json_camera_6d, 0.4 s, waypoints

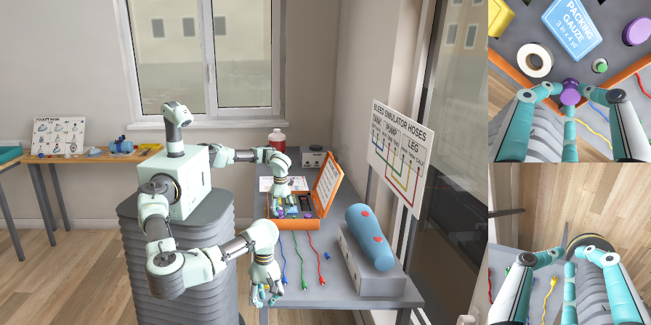R 62 418 993, 3 93 35, -96 -7 27, 21, tips 0 -18 147, 16 9 147, -16 10 147. L 165 226 1502, 3 94 35, 98 5 -22, 28, tips 0 22 146, 19 -10 147, -19 -11 146. Base. Camera 828, -3 -93 -35
{"right": {"position": [0.062, 0.418, 0.993], "rotation": [-0.281, 0.348, -0.894, -0.959, -0.070, 0.275], "gripper": 0.021, "thumb": [0.000, -0.018, 0.147], "index": [0.016, 0.009, 0.147], "middle": [-0.016, 0.010, 0.147]}, "left": {"position": [0.165, 0.226, 1.502], "rotation": [0.220, -0.350, 0.910, 0.975, 0.049, -0.217], "gripper": 0.028, "thumb": [0.000, 0.022, 0.146], "index": [0.019, -0.010, 0.147], "middle": [-0.019, -0.011, 0.146]}, "base": [0.000, 0.000, 0.000]}

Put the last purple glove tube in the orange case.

{"right": {"position": [0.062, 0.418, 0.993], "rotation": [-0.281, 0.348, -0.894, -0.959, -0.069, 0.275], "gripper": 0.021, "thumb": [0.000, -0.018, 0.147], "index": [0.016, 0.009, 0.147], "middle": [-0.016, 0.010, 0.147]}, "left": {"position": [0.166, 0.238, 1.508], "rotation": [0.220, -0.350, 0.910, 0.975, 0.049, -0.217], "gripper": 0.013, "thumb": [0.000, 0.014, 0.143], "index": [0.012, -0.005, 0.143], "middle": [-0.012, -0.005, 0.143]}, "base": [0.000, 0.000, 0.000]}
